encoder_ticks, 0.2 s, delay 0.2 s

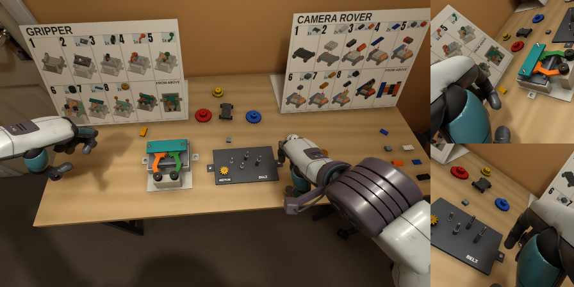R joints -17 95 56 123 73 -59 37, 657 -410 91, 1 1 -100, 99 10 1, 39, tips 22 17 145, 22 99 146, 9 54 92. L joints 143 54 -97 126 76 -62 47, 655 91 150, 1 0 -100, -85 52 -1, 16, tips 24 -32 133, 26 -84 135, 9 -54 93. Torso joints 288. Base. Camera 456 -234 601, 49 1 -87, 3 -100 0
1851,3133,2686,3446,2879,1378,2473,39,22,17,145,22,99,146,9,54,92,3677,2664,947,3487,2914,1338,2579,16,24,-32,133,26,-84,135,9,-54,93,288,0,0,2048

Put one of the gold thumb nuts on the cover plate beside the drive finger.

1869,3044,2669,3414,2894,1381,2343,39,21,17,144,22,99,146,9,55,92,3677,2664,947,3487,2914,1337,2578,16,24,-32,133,26,-83,135,9,-54,93,288,0,0,2048
